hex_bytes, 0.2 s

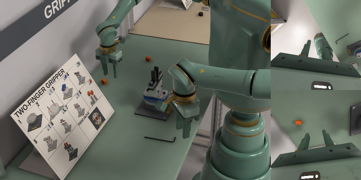R -165 974 1505, 0 100 0, 87 0 -50, 44. L 100 829 940, -1 100 0, -35 0 94, 34. Base. Camera 1923, -3 58 81, 100 6 0

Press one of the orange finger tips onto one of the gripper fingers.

935614868800811AB2990800800800800800800AFB800800800
